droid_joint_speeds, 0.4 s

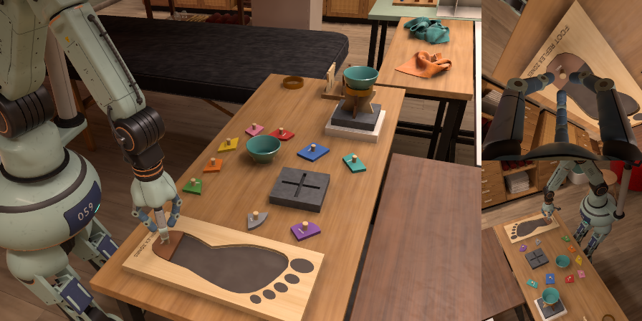R joints 14 18 125 2 29 -22, 366 -98 922, 1 -1 -100, 99 11 1, 28, tips 0 -22 147, 19 11 147, -20 11 146. Torso joints 287. Base. Camera 779 -671 1570, -29 76 -58, 95 30 -7

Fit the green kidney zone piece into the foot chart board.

[-0.16, -0.21, 0.01, -0.04, 0.21, -0.07, 0.80, 0.000, 0.000, 0.000, 0.000, 0.000, 0.000, 0.000, 0.000, 0.000, 0.000, 0.000, 0.000, 0.000]
